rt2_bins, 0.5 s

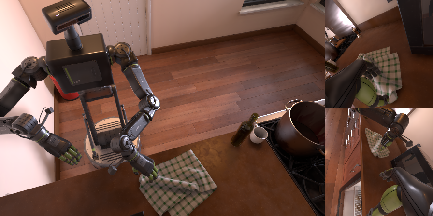R 470 -131 1082, 7 -5 -100, 57 82 0, 96, tips 15 -12 123, 21 106 124, 4 106 125, -13 107 122, -28 104 102. L 646 172 1007, 8 -3 -100, -66 -75 -3, 58, tips 15 -11 125, 21 -83 125, 4 -84 125, -12 -84 122, -27 -82 111. Camera 929 140 1946, -55 20 -81, 30 95 3

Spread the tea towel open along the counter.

0 128 128 128 128 128 128 0 128 128 128 128 128 128 128 128 128 128 128 128 128 128 128 128 125 100 126 132 131 100 128 128 128 128 128 128 128 128 128 128 128 128 128 128 128
